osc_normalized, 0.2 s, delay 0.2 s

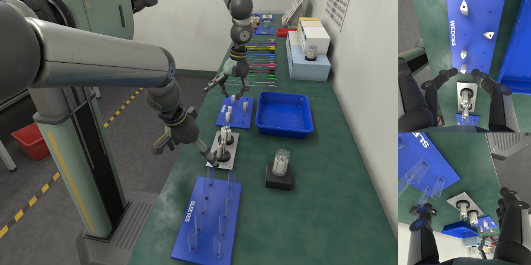R 398 -133 104, 17 33 -93, -89 46 0, 126, tips 0 -75 145, 23 74 147, 0 74 147, -23 74 147. L 460 220 112, -9 1 -100, 99 -6 -9, 26, tips 0 23 145, 23 -103 129, 0 -21 147, -23 -103 129. Base. Camera 560 -671 568, -21 79 -58, 97 24 -3

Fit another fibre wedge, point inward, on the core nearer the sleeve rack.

[0.000, 0.000, 0.000, 0.000, 0.000, 0.000, -1.00, 0.000, 0.000, 0.000, 0.000, 0.000, 0.000, 0.000, 0.000, 0.000, 0.000, 0.000, 0.000, -0.021, 0.195, -0.010, -0.004, 0.000, 0.208, 0.58, 0.000, 0.000, 0.000, 0.000, 0.000, 0.000, 0.000, 0.000, 0.000, 0.000, 0.000, 0.000, 0.000, 0.000, 0.000]
